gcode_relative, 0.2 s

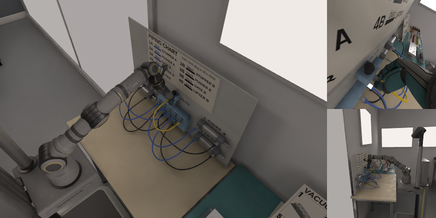R 643 -66 229, 30 23 -93, 0 -97 -24, 8, tips 13 29 104, 17 51 105, 3 50 105. Base. Camera 108 -642 1058, 43 50 -75, 76 -65 1

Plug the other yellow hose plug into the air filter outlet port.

G91 G1 X0.0 Y0.0 Z0.0 A0.0 B0.0 C0.0 S0.0
M100 (thumb) 0.0 2.0 -1.5
M100 (index) 0.2 -2.7 -0.6
M100 (middle) 0.0 -1.7 -0.7
